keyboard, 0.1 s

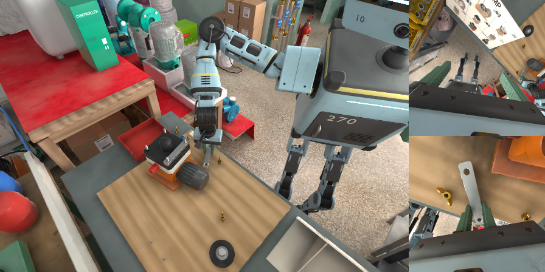R -7 737 580, 1 100 0, -98 1 19, 21. L 414 293 242, 0 100 0, -96 0 28, 110. Base. Camera 772, -3 74 67, 100 3 0

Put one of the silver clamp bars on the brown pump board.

R> f3 x21
